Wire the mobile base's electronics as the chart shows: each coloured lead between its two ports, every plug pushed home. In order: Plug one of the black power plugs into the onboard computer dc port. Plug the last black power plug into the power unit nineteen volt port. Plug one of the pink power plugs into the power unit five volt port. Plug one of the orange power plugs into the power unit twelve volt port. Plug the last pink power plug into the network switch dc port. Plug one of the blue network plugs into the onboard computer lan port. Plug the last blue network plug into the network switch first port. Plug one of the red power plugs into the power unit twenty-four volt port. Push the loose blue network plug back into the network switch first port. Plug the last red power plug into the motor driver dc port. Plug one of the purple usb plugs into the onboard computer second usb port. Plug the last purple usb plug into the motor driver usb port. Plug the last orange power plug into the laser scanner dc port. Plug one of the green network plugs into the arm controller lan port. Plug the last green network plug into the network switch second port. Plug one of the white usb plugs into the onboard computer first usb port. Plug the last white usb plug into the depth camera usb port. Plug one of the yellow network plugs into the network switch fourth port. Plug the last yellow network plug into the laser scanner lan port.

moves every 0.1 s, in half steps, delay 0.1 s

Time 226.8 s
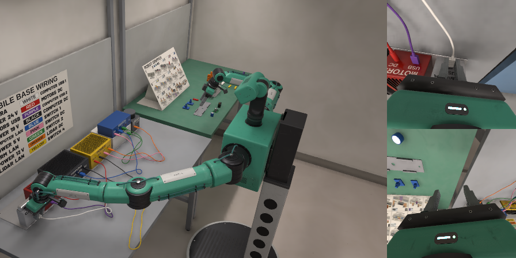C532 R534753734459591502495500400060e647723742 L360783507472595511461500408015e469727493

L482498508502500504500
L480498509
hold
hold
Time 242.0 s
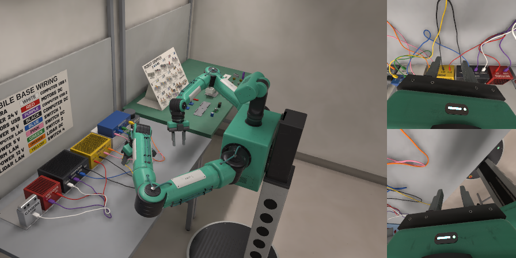C532 R503765626512595470593500537043e542703723 L444754571469592523440500420053e484715469

R466514384502434504500e398522374 L510494376500508500500
R466512386502436504500e412524370 L511494380501508502503
R468512394502440504500e428522372 L510494387501508502500
R471512406501446502500e445520382 L509496400501506502500
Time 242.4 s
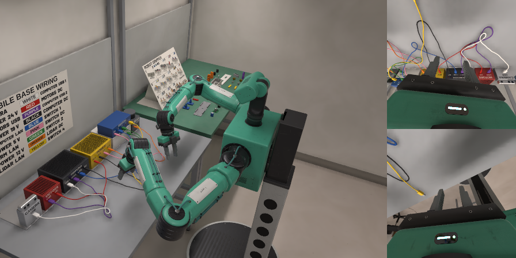C532 R495768601524595480566499575039e521707696 L446753545470592526435500424059e506718450

R477508431499460503500e463514409 L505496426500504500500
R486504456499474503503e479510441 L504496453500504500500
R493502483499488503500e492502471 L502496480
R498500496499496503495e497500488
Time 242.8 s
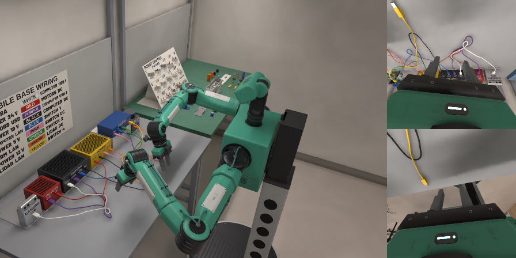C532 R490770585528595489539499592042e513710677 L447753528470591528432500427059e521721442

hold
hold
hold
hold
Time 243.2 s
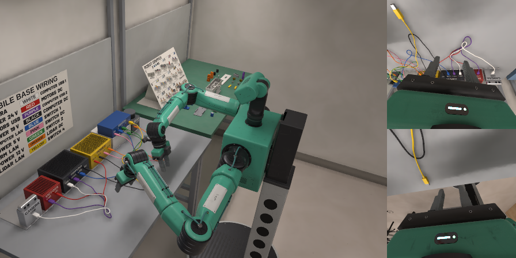C532 R490770585527596489538500593037e512709676 L447753527470591528432500427059e521722442

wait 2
R503498503 L503498503
R504498505 L504496505
R502498506
hold
L503498501
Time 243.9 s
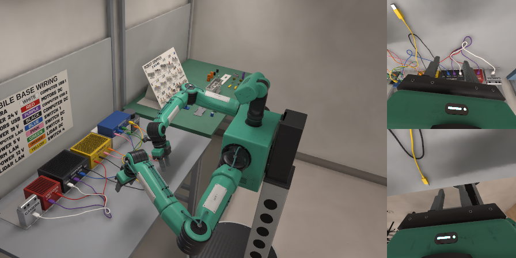C532 R490770585527596489538500593037e513709676 L447753528470591528432500427059e521722442

hold
B500501500
B500510500
B500525500
B500539500
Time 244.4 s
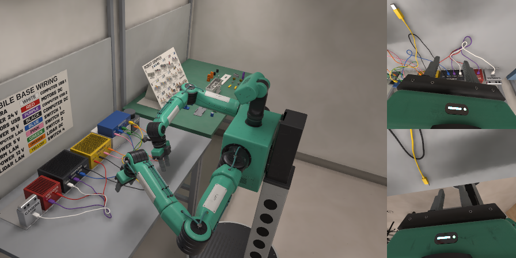C532 R489770585527596488538501593037e512709675 L447753527470591528432500427059e521722441

R501502491502500499500 B500546500
B500545500
B500536500
B500522500
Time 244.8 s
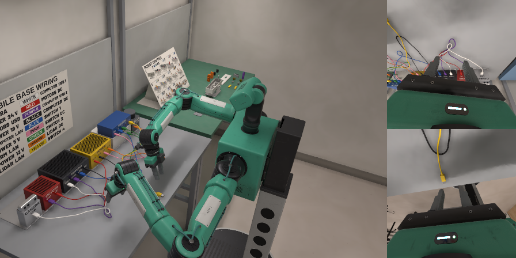C532 R482771567528596489538499593037e505710659 L439754510470591529432501427059e514722425

hold
hold
hold
hold
